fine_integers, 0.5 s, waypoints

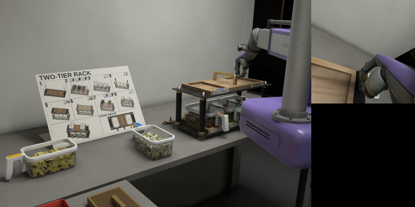R 774 -130 1001, 0 0 -100, 100 4 0, 18, tips 9 34 120, 25 65 123, 9 69 124, -8 29 70, -16 30 61. Base. Camera -608 609 1274, 94 -20 -27, -21 -98 0
77437,-13024,100136,-21786,-22587,3,1813,923,3382,11981,2478,6479,12278,938,6910,12370,-793,2939,7020,-1632,2952,6090,0,0,0

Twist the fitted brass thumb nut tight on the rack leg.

77245,-12951,100133,-25649,-18292,40,180,2361,6092,10626,2118,4680,11740,461,4347,11189,-784,2847,6485,-1632,3070,5882,-8,0,-1
